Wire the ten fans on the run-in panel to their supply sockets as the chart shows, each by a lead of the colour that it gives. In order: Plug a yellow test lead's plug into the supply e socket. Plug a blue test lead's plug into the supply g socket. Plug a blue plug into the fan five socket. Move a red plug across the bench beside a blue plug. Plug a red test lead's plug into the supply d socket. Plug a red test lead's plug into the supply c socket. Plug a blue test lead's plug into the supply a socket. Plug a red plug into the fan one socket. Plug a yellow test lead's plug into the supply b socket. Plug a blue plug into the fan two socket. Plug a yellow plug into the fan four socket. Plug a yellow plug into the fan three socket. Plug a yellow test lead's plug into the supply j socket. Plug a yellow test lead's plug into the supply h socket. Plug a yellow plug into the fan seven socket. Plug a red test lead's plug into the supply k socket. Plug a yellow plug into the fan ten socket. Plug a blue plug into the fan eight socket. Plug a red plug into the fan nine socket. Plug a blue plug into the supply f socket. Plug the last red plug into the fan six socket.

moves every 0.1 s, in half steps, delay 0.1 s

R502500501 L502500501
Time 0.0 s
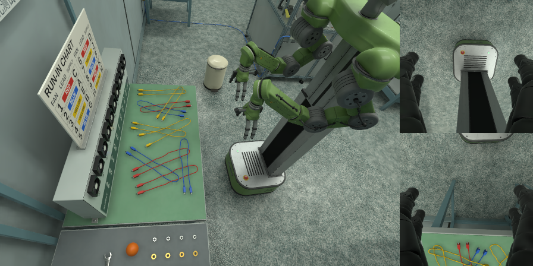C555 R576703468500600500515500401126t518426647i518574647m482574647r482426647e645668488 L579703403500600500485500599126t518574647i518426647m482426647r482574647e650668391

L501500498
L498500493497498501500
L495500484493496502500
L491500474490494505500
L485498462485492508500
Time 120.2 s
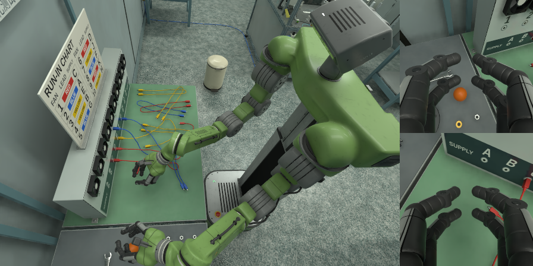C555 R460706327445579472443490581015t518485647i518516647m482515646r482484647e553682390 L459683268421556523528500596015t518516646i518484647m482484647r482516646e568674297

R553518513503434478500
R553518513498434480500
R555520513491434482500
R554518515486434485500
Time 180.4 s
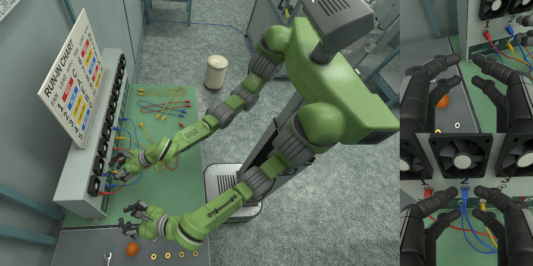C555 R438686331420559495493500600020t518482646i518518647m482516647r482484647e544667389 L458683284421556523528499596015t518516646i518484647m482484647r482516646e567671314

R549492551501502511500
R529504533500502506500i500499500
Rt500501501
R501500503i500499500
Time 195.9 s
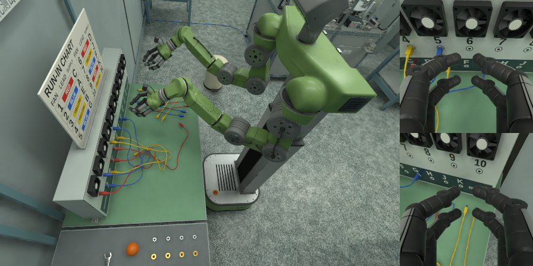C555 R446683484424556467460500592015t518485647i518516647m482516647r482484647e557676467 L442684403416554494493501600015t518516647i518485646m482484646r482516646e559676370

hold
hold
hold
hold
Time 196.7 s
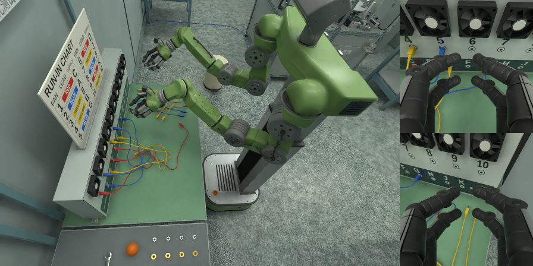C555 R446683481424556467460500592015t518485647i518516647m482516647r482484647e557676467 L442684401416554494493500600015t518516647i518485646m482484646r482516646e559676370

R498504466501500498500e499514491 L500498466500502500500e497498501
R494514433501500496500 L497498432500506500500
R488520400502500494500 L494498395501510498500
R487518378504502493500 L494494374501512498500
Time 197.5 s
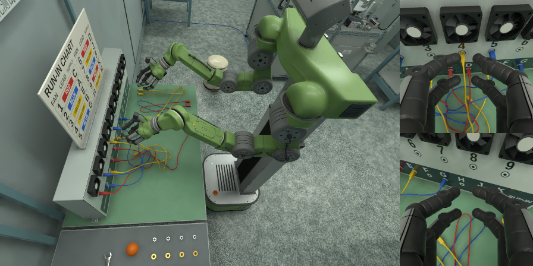C555 R443689441430565470461500592015t518485647i518516647m482516647r482484647e558679455 L441684360417556506507500600015t518516647i518485646m482484646r482516646e564678355

R509500368503502490500 L509496366498516499500
R507498368504502489500 L511496367500516500500
R507498366506500489500 L511498367500516500500
R511500367506500489500 L514500370500516500500
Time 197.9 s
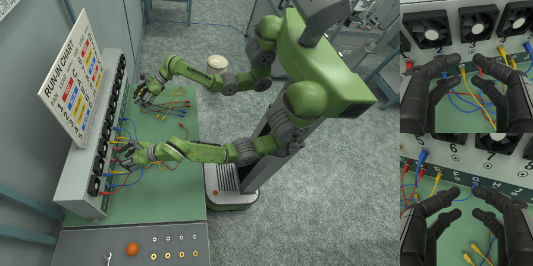C555 R444689416434570473462500593015t518485647i518516647m482516647r482484647e556676448 L443683336419556515518500598015t518516647i518485646m482484646r482516646e563677348

R519518374503500490500 L532498380500514500500
R532538388503500490500 L554496396500512500500
R550568422 L566496427
R563592453501500498500 L564496458500504500500
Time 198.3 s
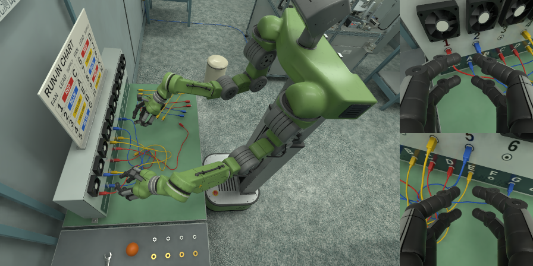C555 R448695391439575476463499593015t518485647i518516647m482516647r482484647e552674439 L450683311420556523527500596015t518516647i518485646m482484646r482516646e561674337

R569608474499500497500 L540496486
R564606483
R553592485 L501500504
R539568489
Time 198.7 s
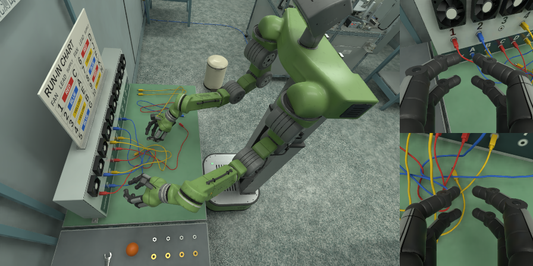C555 R463719384440576476463500593015t518485647i518516647m482516647r482484647e565684441 L457683308421556524528500596015t518516647i518485646m482484646r482516646e565675336

R523536495
hold
R502496501500500500500
hold
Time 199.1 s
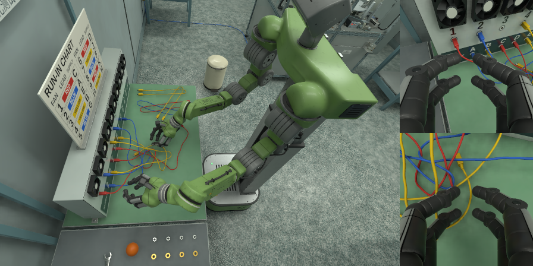C555 R466724383440576476463500593015t518485647i518516647m482516647r482484647e567686442 L457683307421556524528500596015t518516647i518485646m482484646r482516646e565674336

R501498503
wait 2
R501498503 L501498504
R501498504
L501498504
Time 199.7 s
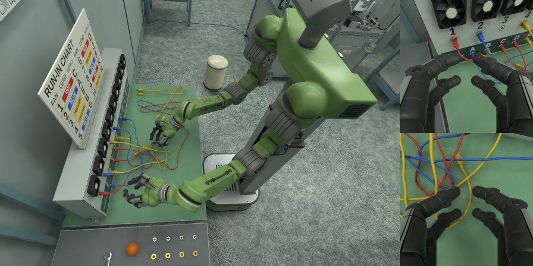C555 R466724384440577476463500593015t518485647i518516647m482516647r482484647e567685442 L457683308421556524528500596015t518516647i518485646m482484646r482516646e565675336

hold
hold
hold
R497514501e496490499 Le503490503
R494528500e493494496
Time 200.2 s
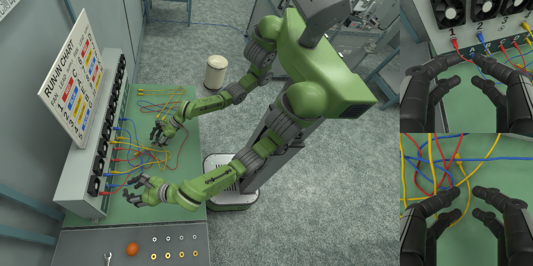C555 R466724384440577476463500593015t518485647i518516647m482516647r482484647e567685442 L457683308421556524528500596015t518516647i518485646m482484646r482516646e565675336

R490534497e491506495 Le500494500
R492536498
R496518499
hold
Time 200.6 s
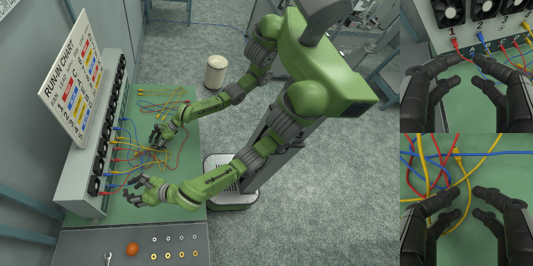C555 R464731383440577476463500593015t518485647i518516647m482516647r482484647e565686441 L457683308421556524528500596015t518516647i518485646m482484646r482516646e565673337

Rt500503500i500497500m500497500r500502500
Rt500506500i500495500m500495500r500505500
Ri500495500
Rt500506500i500495500m500495500r500505500
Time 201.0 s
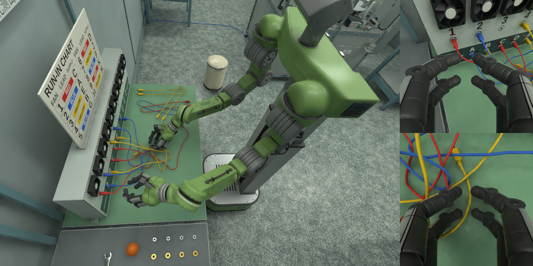C555 R463731383440576476463500593007t518490647i518512647m482513647r482488647e565686441 L457683308421556524528500596015t518516647i518485646m482484646r482516646e565673337

Rt500506500i500495500m500495500r500505500
Rt500506500i500495500m500495500r500505500
Rt500506500i500494500m500495500r500505500
R501506503t500506500i500494500m500494500r500505500
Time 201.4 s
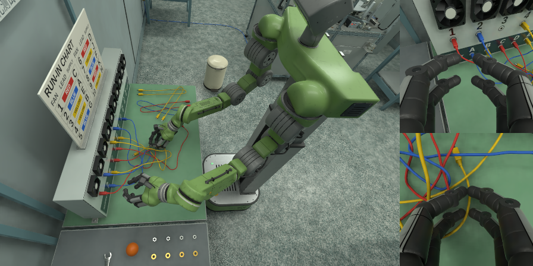C555 R463731383440576476463500593000t518495647i518509647m482510647r482492647e565686441 L457683308421556524528500596015t518516647i518485646m482484646r482516646e565673337

R505506504t500505499i500492499m500494499r500506499
R516504516501498498500m500493499r500507499
R529500533501496498500t500508496i500489495m500492496r500508496
R540500544500494500500t500519490i500474485m500476487r500523487
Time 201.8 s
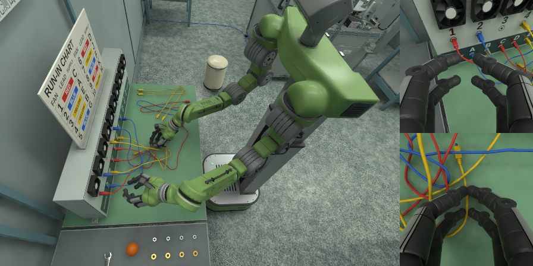C555 R466730386441577476462500592000t518496648i518508649m482509648r482493648e568686443 L456683308421556524528499596015t518516647i518485646m482484646r482516646e565673337

R545498548500494500500t500529481i500459471m500461473r500538473
R547496551500492500500t500536473i500451458m500453461r500546461
R546496553500492500500r500543463
R549500551500492500500m500456463r500542465
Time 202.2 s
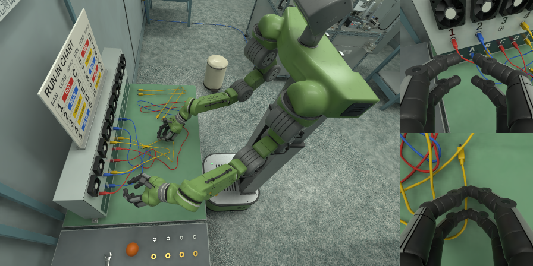C555 R476730396442577472457500590000t518498647i518507648m482505646r482497645e579686451 L457683308421556524528500596015t518516647i518485646m482484646r482516646e565673337

R547500551500494500500
R545502548500494500500r500542465
R540500544500494500500
R525500527
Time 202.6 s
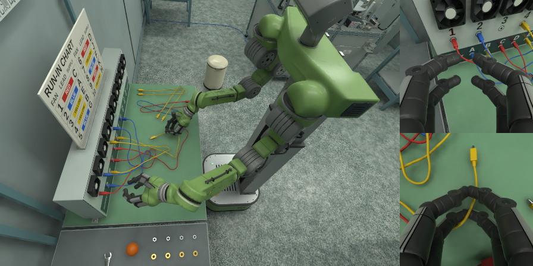C555 R485730406443576469452500588000t518498647i518507648m482505646r482497645e591685457 L457683308421556524528500596015t518516647i518485646m482484646r482516646e565673336

R510500509
Rr500542464
hold
hold
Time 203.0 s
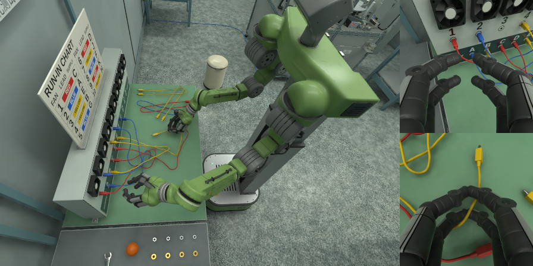C555 R486730407443576469452500588000t518498647i518507648m482505646r482497645e592685457 L457683308421556524528500596015t518516647i518485646m482484646r482516646e565673336

hold
hold
hold
hold
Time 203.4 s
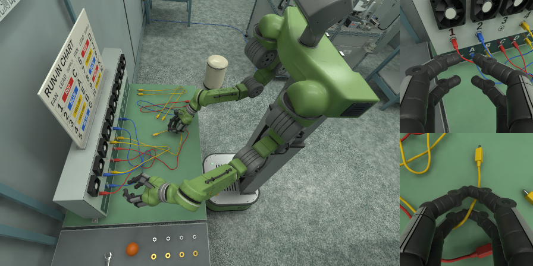C555 R486730407443576469452500588000t518498647i518507648m482505646r482497645e592685457 L457683308421556524528500596015t518516647i518485646m482484646r482516646e565673337

hold
hold
hold
hold
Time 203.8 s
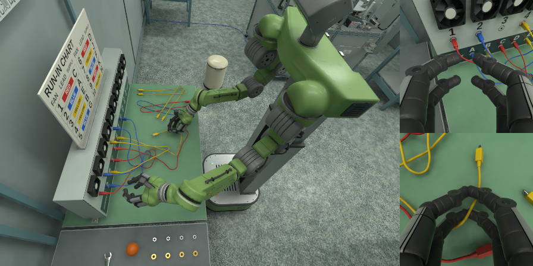C555 R486730407443576469452500588000t518498647i518507648m482505646r482497645e592685457 L457683308421556524528500596015t518516647i518485646m482484646r482516646e565673337

hold
hold
hold
hold
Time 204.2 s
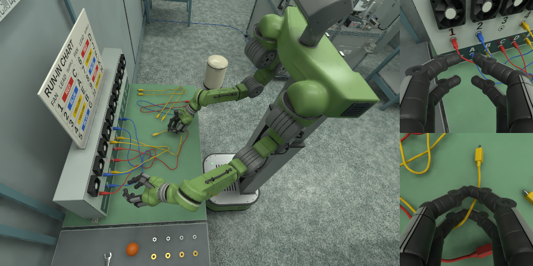C555 R486730407443576469452500588000t518498647i518507648m482505646r482497645e592685457 L457683308421556524528500596015t518516647i518485646m482484646r482516646e565673337

hold
hold
hold
hold
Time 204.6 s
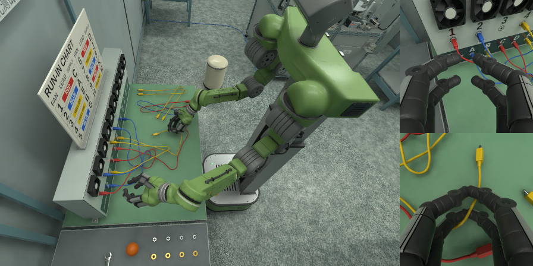C555 R486730407443576469452500588000t518498647i518507648m482505646r482497645e592685457 L457683308421556524528500596015t518516647i518485646m482484646r482516646e565673337

hold
hold
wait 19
Rt500529478i500456465m500461469r500538470
Rt500511491i500477484m500480487r500518488
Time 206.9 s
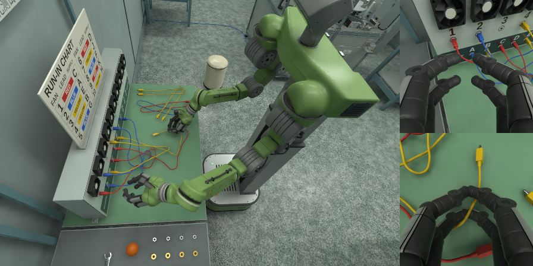C555 R486730407443576469452500588000t518498647i518507648m482505646r482497645e592685457 L457683308421556524528500596015t518516647i518485646m482484646r482516646e565673337

Rt500490498i500502496m500504498r500493499
Rt500485500i500511499m500512500r500485501
Ri500512501
hold
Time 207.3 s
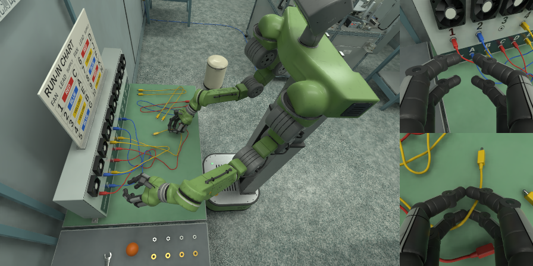C555 R486730407443576469452500588008t518487646i518511645m482512645r482489645e592685457 L457683308421556524528500596015t518516647i518485646m482484646r482516646e565673337

Rr500496501
R501498503
R506492506
R513480513e510506503 Le500498500
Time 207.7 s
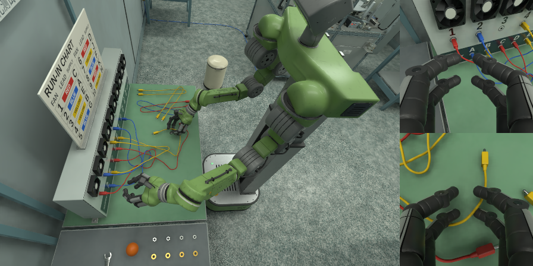C555 R486730407443576469452500588019t518482647i518518647m482518646r482482646e593685457 L457683308421556524528500596015t518516647i518485646m482484646r482516646e565673337

R505470510499502502500
R489464501498504506500i500499500
R471464493496508511500t500502499i500496499m500497499r500503499
R456470486493512517500t500509497i500487495m500488496r500513496
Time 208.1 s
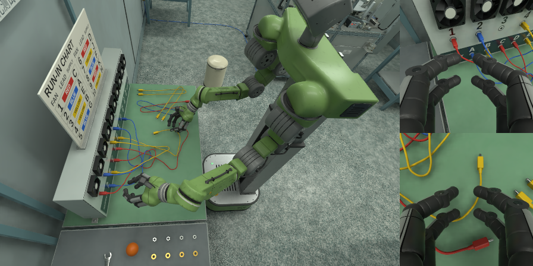C555 R485724408440574470454499589019t518482647i518517647m482518646r482482646e592685457 L457683308421556524528500596015t518516647i518485646m482484646r482516646e565673337

R450486484491514520500t500503499i500496499m500496499r500504499
R447502487490516524500t500508498i500488496m500488496r500512496
R450514492490516524500t500496502i500506502m500505502r500495502
R454516494490514524500t500496502i500506502
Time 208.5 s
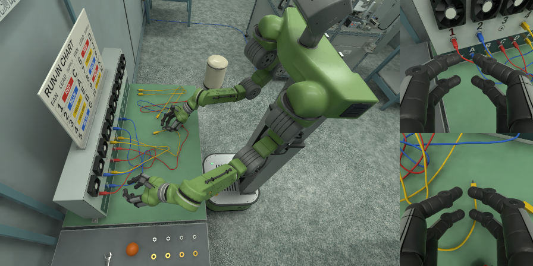C555 R473722405427563473464499593002t518490644i518507644m482508643r482492644e588689455 L457683308421556524528500596015t518516647i518485646m482484646r482516646e565673337

R470512495493510517500
R488506498495504509500
Rm500501501
hold
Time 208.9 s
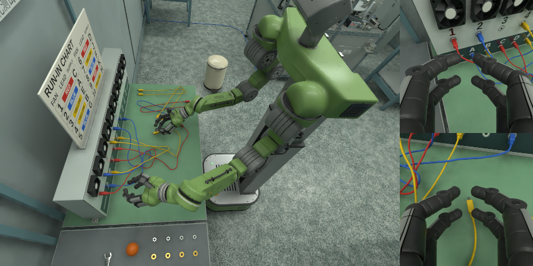C555 R468724404420555474469500595014t518485647i518515646m482515646r482485646e587692455 L457683308421556524528500596015t518516647i518485646m482484646r482516646e565673337

Re500486500 Le503490503
R500504506500492500500
R499512516500480500500
R494526517500478500500
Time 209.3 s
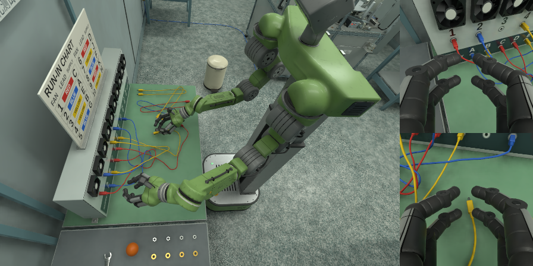C555 R468724404421554472467500594014t518484647i518515646m482516647r482485646e587690455 L457682308421556524528500596015t518516647i518485646m482484646r482516646e565671337

R487534506500486500500
R487530500
R496514501
R502502501 L502498501
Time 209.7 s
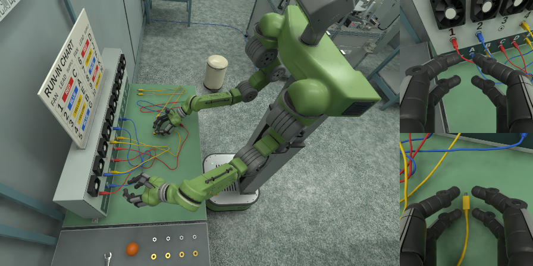C555 R465730406424555464457500590015t518484647i518515646m482516647r482485646e586692454 L457683308421556524528500596015t518516647i518485646m482484646r482516646e565672337

Rt500501500
R504502501500500500500t500505500i500496500m500495500r500504500
hold
Rt500505500m500494500r500504500
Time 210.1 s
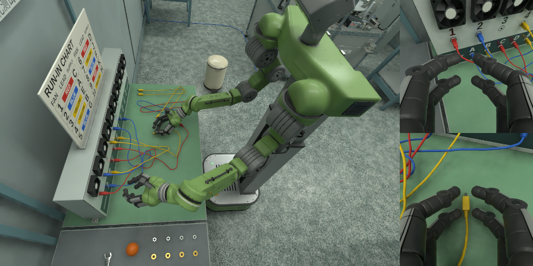C555 R465730406424554464457500590010t518487647i518514646m482515647r482487646e586692454 L457683308421556524528500596015t518516647i518485646m482484646r482516646e565672337

Rt500505500i500496500m500494499r500504500
Rt500505500i500496500m500494499r500504500
Rt500505500i500496500m500494499r500504500
Ri500496500m500499500r500499500
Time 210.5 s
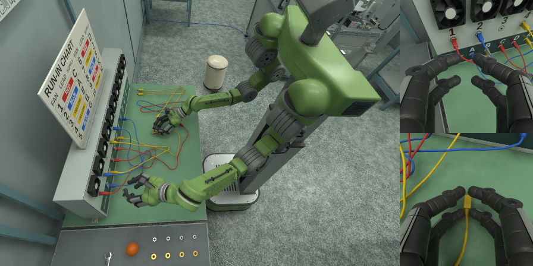C555 R465730406424554464457500590000t518493647i518509646m482510647r482490647e586692454 L457683308421556524528500596015t518516647i518485646m482484646r482516646e565672337

R502502501t500504500i500496500r500499500
Rt500506500i500495500
Ri500494500
Ri500493499
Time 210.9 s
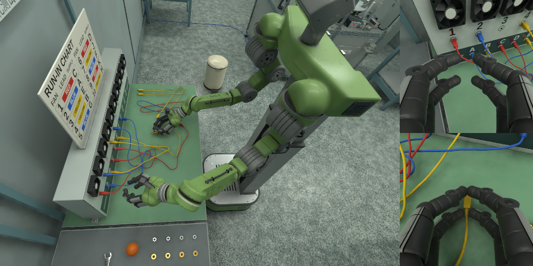C555 R465730406424554464457500590000t518496648i518508648m482510647r482490647e586692454 L457683308421556524528500596015t518516647i518485646m482484646r482516646e565672337

Rt500505497i500494497m500497499r500502499
Rt500507496i500491495m500494497r500506498
hold
Rt500509496i500489495m500492497r500507497
